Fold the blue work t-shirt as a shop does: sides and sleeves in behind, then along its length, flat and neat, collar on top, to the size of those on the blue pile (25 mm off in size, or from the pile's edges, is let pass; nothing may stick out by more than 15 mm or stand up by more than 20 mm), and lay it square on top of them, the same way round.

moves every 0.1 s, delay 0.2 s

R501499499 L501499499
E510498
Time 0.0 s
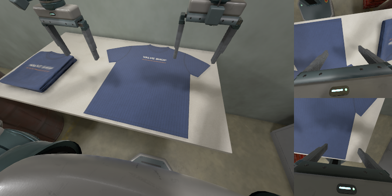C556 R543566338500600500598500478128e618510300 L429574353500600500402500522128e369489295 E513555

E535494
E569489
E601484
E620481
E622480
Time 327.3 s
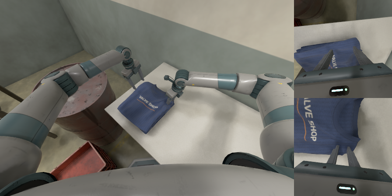C556 R541672357494599509575498566033e621586318 L484657386527596500561483577084e409588323 E495555

hold
R499499499
R499495499
R499488499
R498480498501500500507
R495472495501499499500
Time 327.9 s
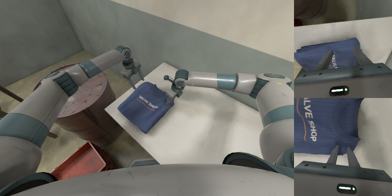C556 R540672357494599509575498566033e621586319 L484657387527596500561483577084e409588323 E495555

R491467492502498498513
R485467486504497498500
R478470481505497498516
R473477474506498498500
R469483471506498498510
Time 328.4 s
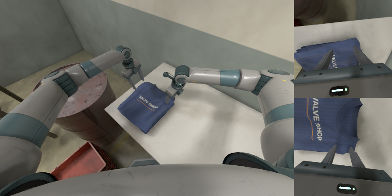C556 R538662355495599511574496567053e621582320 L484657386527596500561483577084e408588323 E495555

R470490471505499498500
R473495474504499498504
R480498480
R487499485
hold
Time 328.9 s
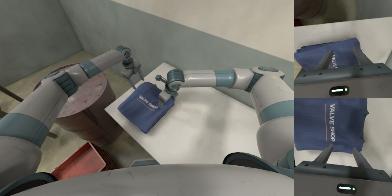C556 R528656345497598519572489568083e614583325 L484657386527596500561483577084e409588323 E495555

hold
hold
hold
hold
hold
R498499499
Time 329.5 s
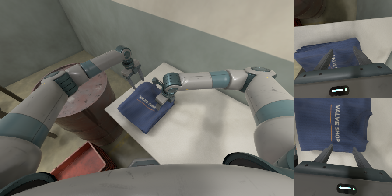C556 R525656342498598519572488569083e610584326 L484657386527596500561483577084e409588323 E495555

hold
R498499499
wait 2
L503499501500500501495
L506498503499500503485
L511498507499501505500
